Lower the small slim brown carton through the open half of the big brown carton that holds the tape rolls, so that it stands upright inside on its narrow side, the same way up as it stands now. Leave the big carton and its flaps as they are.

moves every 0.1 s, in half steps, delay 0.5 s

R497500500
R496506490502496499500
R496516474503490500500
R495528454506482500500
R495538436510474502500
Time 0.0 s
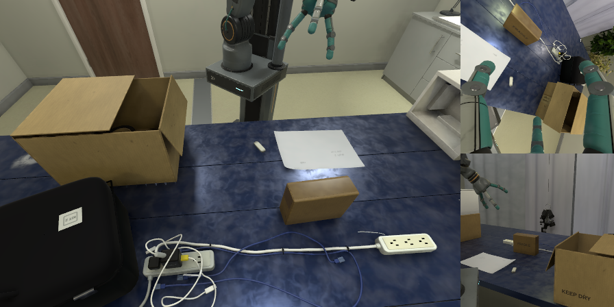C547 R555559408472573438409460494142t500418647i571541647m429541647e523487504

R496544425513466502500
R497548418513460502500
R497548418514456504500
R496546419512456505500
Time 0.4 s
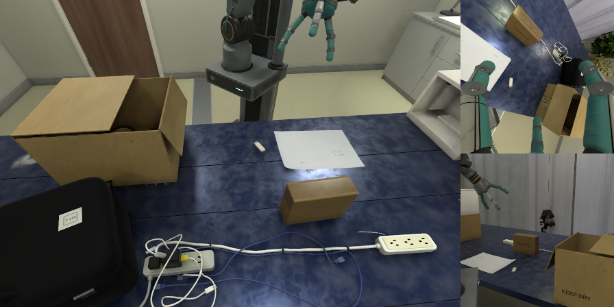C547 R555560405474574438409460490142t500418647i571541647m429541647e523487503

R496546422514456507500
R496544425511456506500
R495542427512456508500
R497542429511456509500
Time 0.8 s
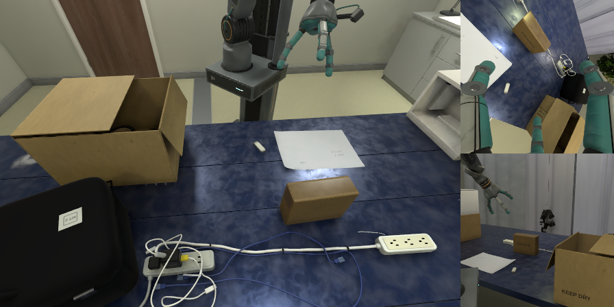C547 R556568392485578439414460469142t500418647i571541647m429541647e525489494

R497542429509454511500
R498542430509454511500
R497542429508454512500
R497544429508456512500
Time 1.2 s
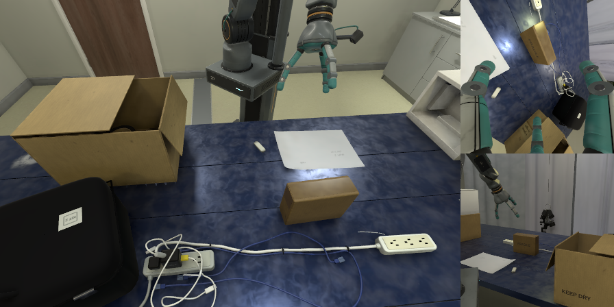C547 R556577379497583444427460444142t500418647i571541647m429541647e526494482

R498546425506456513500
R498546425506456513500
R499550422503454513500
R497552420502454514500
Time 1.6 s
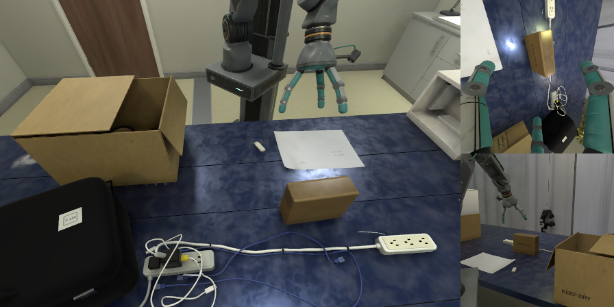C547 R556584367506586450448460425142t500418647i571541647m429541647e527501469

R500556421500458513500
R501556425500462513500
R502552438499470511500
R500544455498478507500
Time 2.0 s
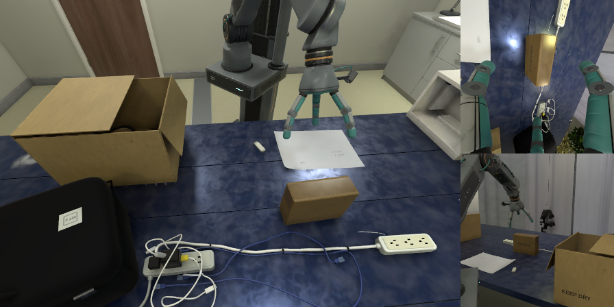C547 R557592354511589457473461412142t500418647i571541647m429541647e527512455

R501528473498486504500
R498514489
hold
hold
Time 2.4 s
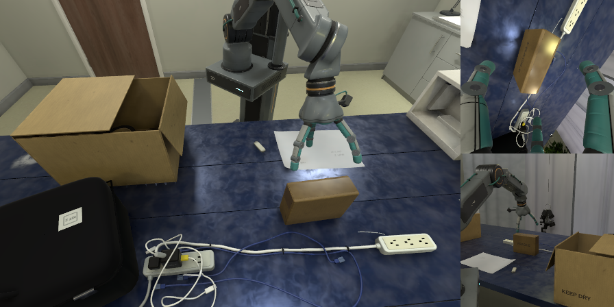C547 R557602340514591461500461408142t500418647i571541647m429541647e528528441

R497500500
hold
R499504498t500507500i494497500m506497500
R500518494t500512500i490494500m510494500
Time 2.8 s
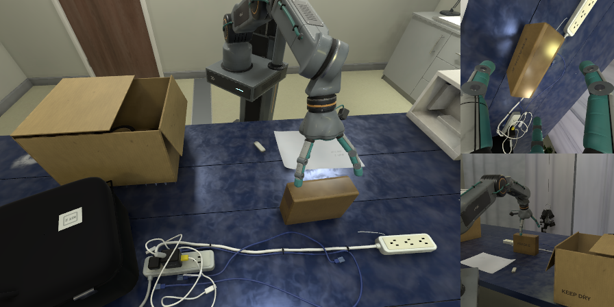C547 R558607335515591462508460409142t500418647i571541647m429541647e529538435

R502536487t500511500i490494500m510494500
R507560478t500509499i491495499m509495499
R509578471t500506500i491495500m509495500
R511588467t500505500i490495500m510495500
R511584470t500505500i490494500m510494500
R509566477t500507500i490494500m510494500
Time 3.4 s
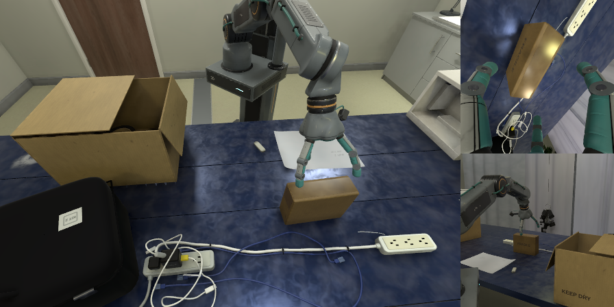C547 R558607335515591462508460409135t500425647i565538647m435538647e529539435

R505546485t500508500i490494500m510493500
R501524492t500508500i490494500m510493500
Rt500496500i490494500m510493500
Ri490494500m510493500
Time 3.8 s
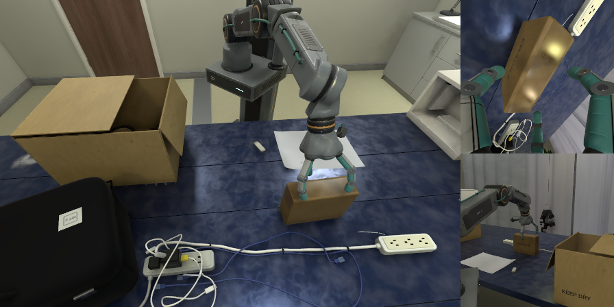C547 R560620330515591462508461408111t500435647i554531647m446531647e531552430

Ri501500500m510493500
Rm510492500
Rt500510500i495497499m503496499
Rt500517500i485491497m509493497
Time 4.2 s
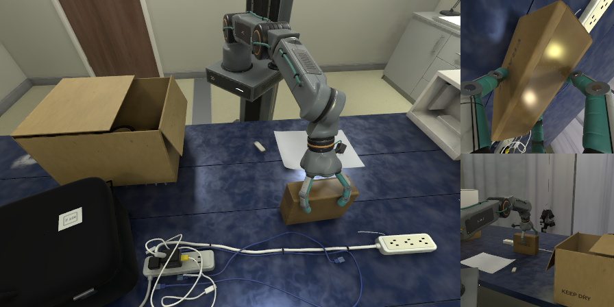C547 R561628327515591462509461408090t500440647i542524647m457527647e532564427

Rt500524499i477487493m515489494
Rt500524499i480488493m517488494
Rt500527498i486488495m514488495
Rt500525498i490488496m509491497
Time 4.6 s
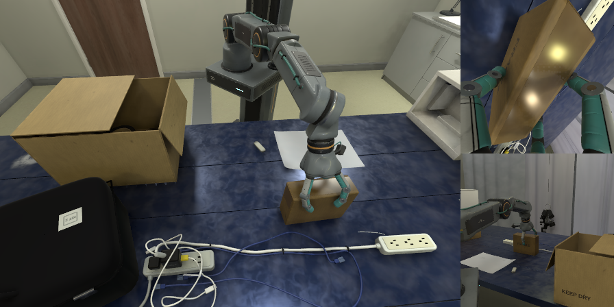C547 R561629327515591462509460409083t500435647i538522647m466521647e532565427

Rt500524498m507491497
hold
hold
Ri493488496m505490497
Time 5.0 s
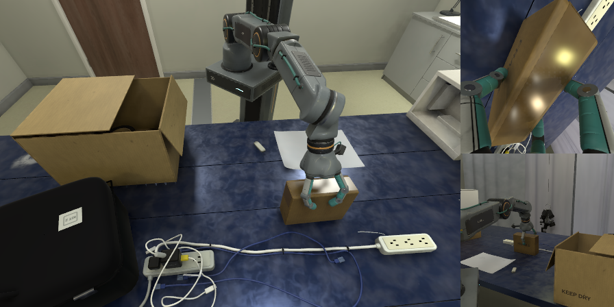C547 R561629327515591462509461408062t500440646i522518643m477517643e532565427

R496498501
R494496502i494487496
hold
hold
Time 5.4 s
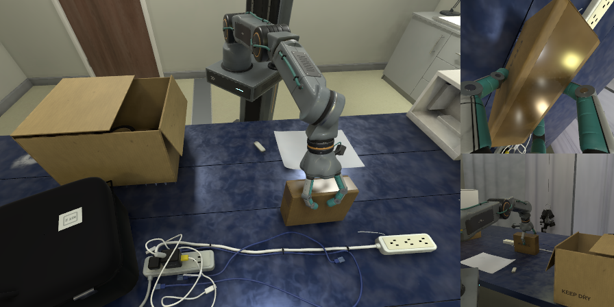C547 R561629327515591462508461408058t500441646i520517643m480516643e532565427

Ri495486496m504489497
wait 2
R495486504
R495468507m504488497
R495440512
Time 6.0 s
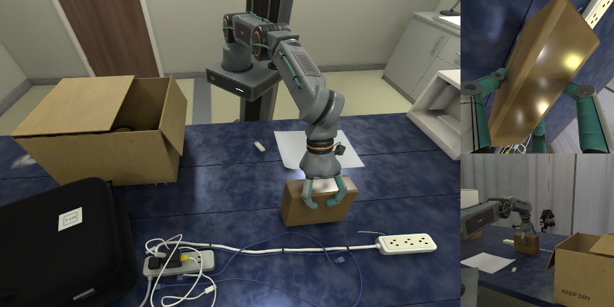C547 R561629327515591462508460409058t500441646i520517643m480516643e532565427

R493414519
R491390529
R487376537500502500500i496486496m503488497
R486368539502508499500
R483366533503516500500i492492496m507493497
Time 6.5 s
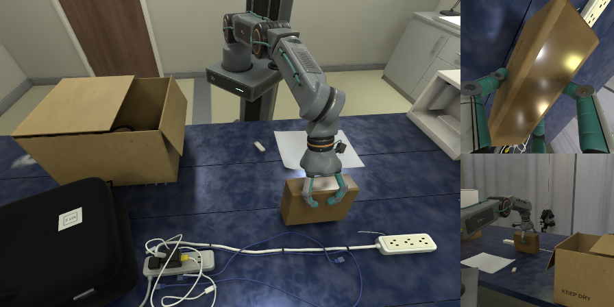C547 R561626327515591461508460409058t500441646i520516643m480516643e531563427

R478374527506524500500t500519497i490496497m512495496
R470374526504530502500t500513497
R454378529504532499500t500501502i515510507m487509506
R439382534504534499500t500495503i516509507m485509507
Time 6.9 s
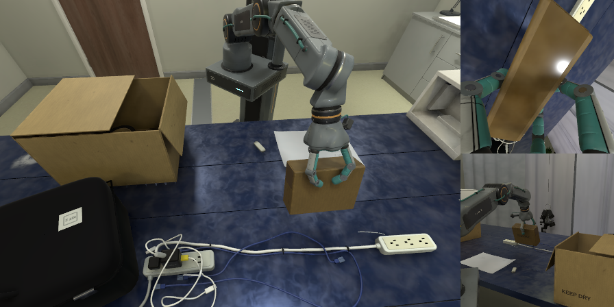C547 R560607331515591461508459409053t500443646i518514643m480514643e530548432

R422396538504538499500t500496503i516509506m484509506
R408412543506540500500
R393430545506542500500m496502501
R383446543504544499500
